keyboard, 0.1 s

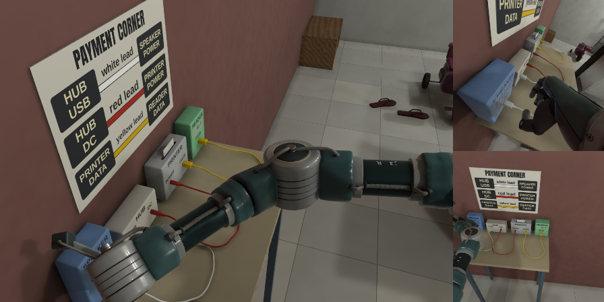R -186 619 426, -32 94 10, 31 0 95, 16, tips 17 25 107, 17 69 108, 6 43 74, -10 40 66, -21 40 59. Base. Camera 702, 0 61 79, 100 0 0

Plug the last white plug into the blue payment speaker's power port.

> d14 r8 s4 little 0 -1 1
